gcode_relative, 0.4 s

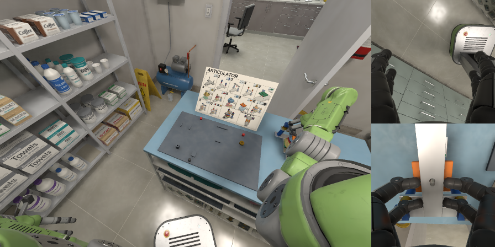R 413 -676 100, 0 -1 -100, 53 85 -1, 31, tips 20 -25 130, 18 22 130, -18 22 131, -18 -24 131. L 202 461 87, 0 0 -100, 0 -100 0, 126, tips 18 74 147, 18 -74 147, -18 -74 147, -18 74 147. Base. Head -10 50. Camera 107 -15 694, 63 -11 -77, -17 -98 0

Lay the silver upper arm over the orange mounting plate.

T1 G91 G1 X0.0 Y0.0 Z0.0 A0.0 B0.0 C0.0 S52.2
T1 M100 (thumb) -1.1 -9.1 1.1
T1 M100 (index) 0.0 11.4 0.6
T1 M100 (middle) 0.0 7.6 -0.1
T1 M100 (ring) 0.0 -5.3 0.1
